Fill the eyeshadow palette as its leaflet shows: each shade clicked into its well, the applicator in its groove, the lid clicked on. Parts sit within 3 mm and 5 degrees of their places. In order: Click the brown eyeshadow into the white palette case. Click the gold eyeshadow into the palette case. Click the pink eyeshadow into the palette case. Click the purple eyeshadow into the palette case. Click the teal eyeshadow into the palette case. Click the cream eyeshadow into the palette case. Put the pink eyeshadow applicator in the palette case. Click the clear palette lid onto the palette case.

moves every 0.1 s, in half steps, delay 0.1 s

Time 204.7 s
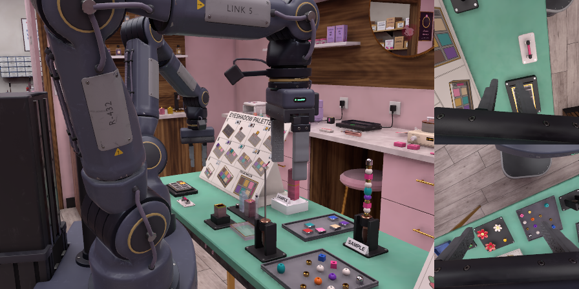C511 R529541410500600500488500599110e462479370 L485583585500600501401500488028e451477533

L555492420500532500500
L552492420499532499500
L549492420497532500500
L552490420499534501500
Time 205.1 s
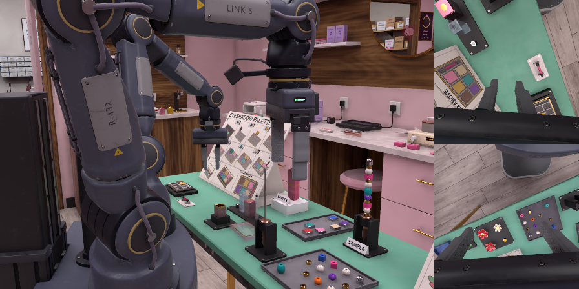C511 R529541410500600500488500599110e462479370 L497582568500600501401500513028e445477531

L552490426500534500500
L552492426500534500500
L550492424499532499500
L553490422499532499500
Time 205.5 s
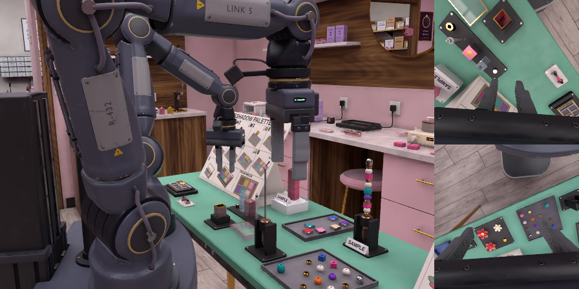C511 R529541410500600500488500599110e462479370 L508580551500600501407499538028e446477531

L556490422499532499500
L560492423500534500500
L564496428499534501500
L567496434497532500500
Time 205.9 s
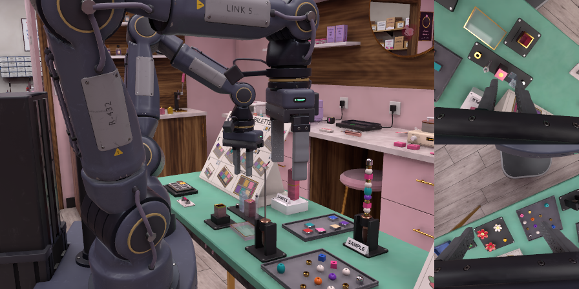C511 R529541410500600500488500599110e462479370 L521578535500600501420499559028e453477532

L571498435499532499500
L575504443500534500500
L577508448500534500500
L578512455499532499500
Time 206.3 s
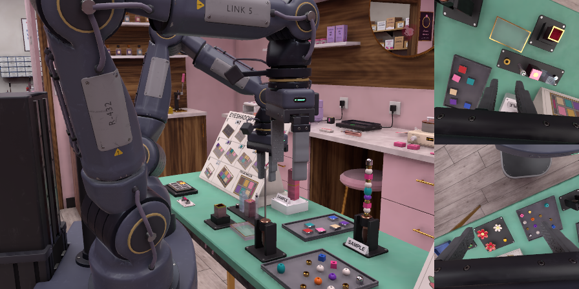C511 R529541410500600500488500599110e462479370 L537579522499600501437499578028e469478530

L578514455499532499500
L578518455499534499500
L577520457500532497500
L574530460500532497500
